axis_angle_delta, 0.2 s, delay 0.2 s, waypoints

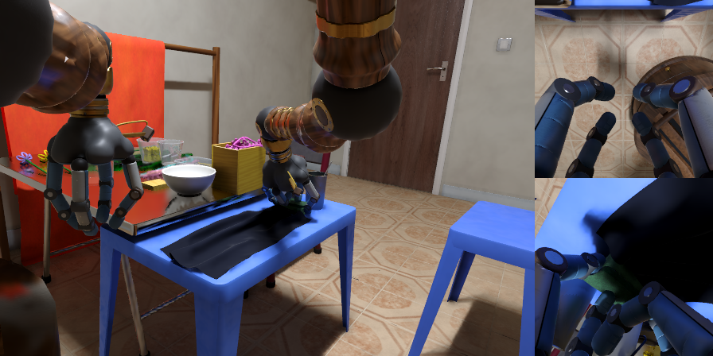R 830 -438 481, 39 -32 -86, 63 78 0, 71, tips 0 -44 180, -26 0 113, 0 47 181, -30 0 179. L 496 -10 567, 0 0 -100, 0 -100 0, 39, tips 0 29 179, 29 0 179, 0 -29 179, -29 0 179. Camera -122 -215 805, 96 -15 -25, -14 -99 5

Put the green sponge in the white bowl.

right position: -1.0 0.1 2.0; rotation: 0.69 0.06 -0.72 0.7; gripper: 5.6; thumb: 0.0 0.4 -0.1; index: 0.0 0.0 0.0; middle: 0.0 -0.8 -0.2; ring: -0.1 0.0 0.0
left position: 0.1 0.0 0.0; rotation: -0.61 -0.79 -0.10 0.1; gripper: 3.9; thumb: 0.0 0.0 0.0; index: 0.0 0.0 0.0; middle: 0.0 0.0 0.0; ring: 0.0 0.0 0.0
